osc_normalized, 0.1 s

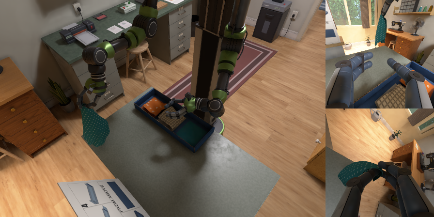R 759 -45 303, 75 -16 -64, 40 -66 63, 0, tips 0 -6 146, 12 5 147, -12 3 148. L 446 179 189, 82 -54 -18, -55 -83 -3, 32, tips 0 25 146, 12 -23 147, -12 -24 146. Base. Camera 848 657 950, -39 -51 -77, -74 67 -7

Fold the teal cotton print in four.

[-0.040, 0.010, -0.032, 0.000, 0.000, 0.000, 1.00, 0.000, 0.000, 0.000, 0.000, 0.000, 0.000, 0.000, 0.000, 0.000, 0.000, 0.000, 0.000, 0.000, 0.000, 0.000, 0.49, 0.000, 0.000, 0.000, 0.000, 0.000, 0.000, 0.000, 0.000, 0.000, 0.000, 0.000, 0.000]
